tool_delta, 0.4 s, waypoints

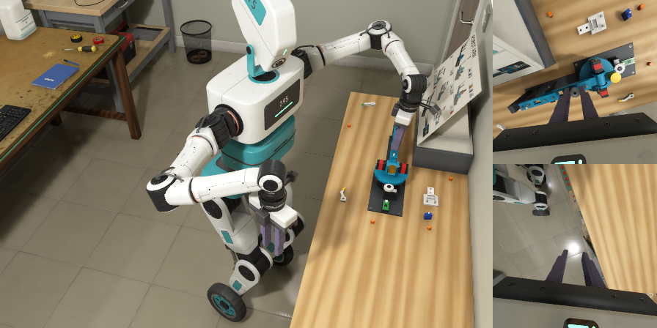R 31 1046 835, 0 100 0, 68 0 -74, 35. L 490 1129 1343, -6 100 4, -46 1 -89, 23. Base. Camera 2110, -3 67 74, 100 4 0

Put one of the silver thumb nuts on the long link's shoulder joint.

R500500501501500500500 L500500504499500500477 B499500500
